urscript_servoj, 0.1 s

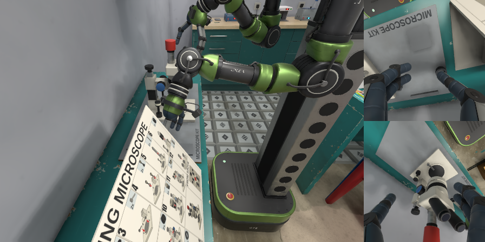R joints -32 -12 141 -39 -91 -118, 421 -98 1072, 33 16 -93, -76 63 -16, 108, tips 0 -63 146, 12 62 147, -12 62 147. L joints -4 -8 108 -36 -80 -103, 466 251 880, 15 -6 -99, 36 93 0, 47, tips 0 32 145, 12 -32 147, -12 -32 147. Torso joints 714. Base. Camera 394 696 1279, 6 -78 -62, -100 -6 -2
servoj([-0.5580, -0.2024, 2.4604, -0.6854, -1.5891, -2.0533]) # right
rq_move(36) # right
set_thumb([0.000, -0.063, 0.146]) # right
set_index([0.012, 0.062, 0.147]) # right
set_middle([-0.012, 0.062, 0.147]) # right
servoj([-0.0713, -0.1477, 1.8888, -0.6312, -1.3932, -1.8027]) # left
rq_move(160) # left
set_thumb([0.000, 0.032, 0.145]) # left
set_index([0.012, -0.032, 0.147]) # left
set_middle([-0.012, -0.032, 0.147]) # left
set_torso([0.714])
set_base([0.000, 0.000, 0.0000])

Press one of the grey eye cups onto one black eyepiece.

servoj([-0.1993, -0.2927, 2.4893, -0.3404, -1.4375, -2.3173]) # right
rq_move(33) # right
set_thumb([0.000, -0.063, 0.145]) # right
set_middle([-0.012, 0.063, 0.147]) # right
servoj([-0.0240, 0.0360, 1.6496, -0.6629, -1.4459, -1.8091]) # left
rq_move(159) # left
set_thumb([0.000, 0.033, 0.146]) # left
set_index([0.012, -0.032, 0.146]) # left
set_middle([-0.012, -0.032, 0.146]) # left
set_base([0.000, 0.000, -0.0004])
